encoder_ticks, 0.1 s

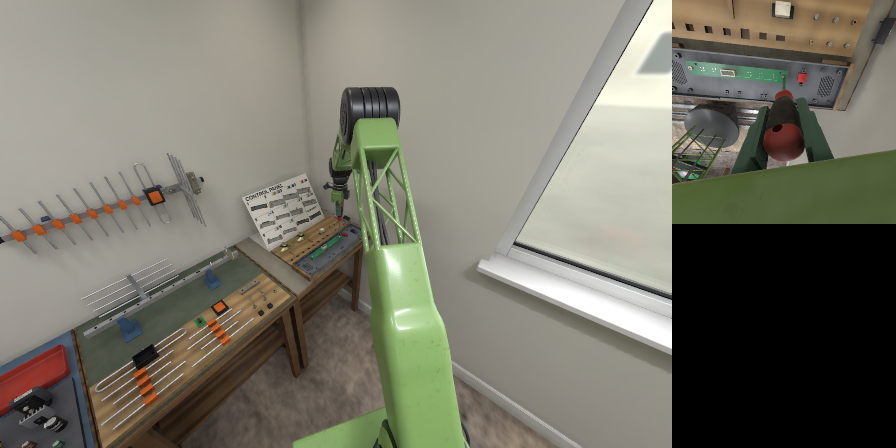R joints 8 43 86 0 50 -61, 944 -118 169, 0 -1 -100, 81 -59 1, 32. Torso joints 615. Base. Camera 25 170 760, 79 -23 -56, -28 -96 0
2133,2542,3032,2043,2616,1355,32,615,0,0,2048

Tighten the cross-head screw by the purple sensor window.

2133,2542,3032,2043,2616,1357,0,615,0,0,2048
